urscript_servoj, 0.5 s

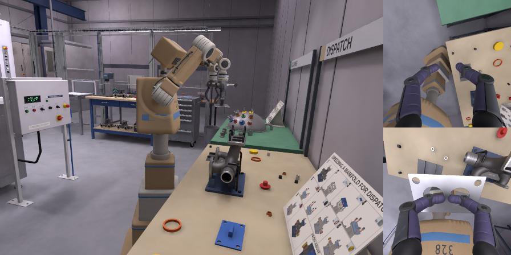R joints 144 3 -115 90 -69 53 -88, 358 -98 360, 0 0 -100, -14 -99 0, 4, tips 0 -11 130, 0 9 131. L joints 149 30 -133 98 -79 47 -68, 376 318 354, 0 0 -100, 86 -51 0, 34, tips 0 26 146, 0 -25 147. Torso joints 568. Base. Camera 57 -1417 523, 10 97 -22, 100 -9 4
servoj([2.5105, 0.0609, -2.0055, 1.5747, -1.2130, 0.9235, -1.5299]) # right
rq_move(247) # right
set_thumb([0.000, -0.011, 0.130]) # right
set_index([0.000, 0.009, 0.131]) # right
servoj([2.6092, 0.5249, -2.3237, 1.7023, -1.3748, 0.8118, -1.1865]) # left
rq_move(187) # left
set_thumb([0.000, 0.026, 0.146]) # left
set_index([0.000, -0.025, 0.147]) # left
set_torso([0.568])
set_base([0.000, 0.000, 0.0000])

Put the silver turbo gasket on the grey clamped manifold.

servoj([2.5163, 0.0539, -1.9941, 1.5786, -1.2160, 0.9254, -1.5179]) # right
rq_move(255) # right
set_thumb([0.000, -0.004, 0.125]) # right
set_index([0.000, -0.002, 0.123]) # right
servoj([2.6200, 0.5429, -2.3244, 1.7203, -1.3772, 0.8067, -1.1857]) # left
rq_move(186) # left
set_base([0.045, -0.070, -0.2123])
